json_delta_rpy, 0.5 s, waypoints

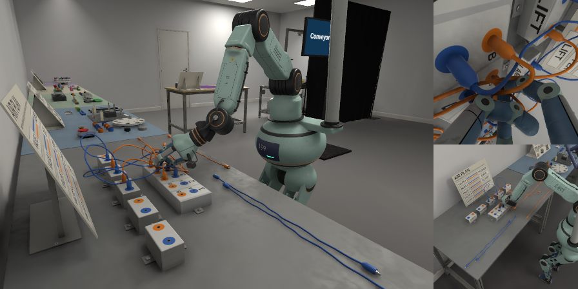R 621 63 70, 67 -46 -58, 48 -33 81, 15, tips 0 28 102, 8 2 142, -9 2 143. Base. Camera 904 837 390, -53 -80 -30, -83 55 1

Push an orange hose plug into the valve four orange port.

{"arm": {"position": {"x": -1.6, "y": 1.1, "z": -16.6}, "rotation": {"roll": 0.1, "pitch": 0.3, "yaw": 0.0}, "grip": 0.14, "thumb": {"thumb_x": 0.0, "thumb_y": 0.2, "thumb_z": 0.3}, "index": {"index_x": -21.6, "index_y": -5.5, "index_z": -14.4}, "middle": {"middle_x": 21.7, "middle_y": -6.0, "middle_z": -14.6}}}
